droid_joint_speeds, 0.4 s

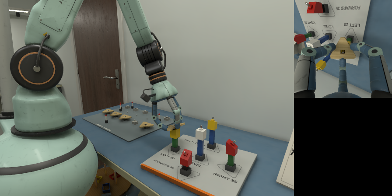R joints 20 18 138 -60 20 -30, 318 -203 109, 5 -36 -93, 41 86 -31, 39, tips 0 -28 146, 24 13 146, -24 13 146. Torso joints 322. Base. Camera -153 -591 348, 66 72 -23, 73 -68 -4

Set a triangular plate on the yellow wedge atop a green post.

[0.01, 0.03, 0.00, -0.07, -0.02, 0.06, 0.83, 0.000, 0.000, 0.000, 0.000, 0.000, 0.000, 0.000, 0.000, 0.000, 0.000, 0.000, 0.000, 0.000]
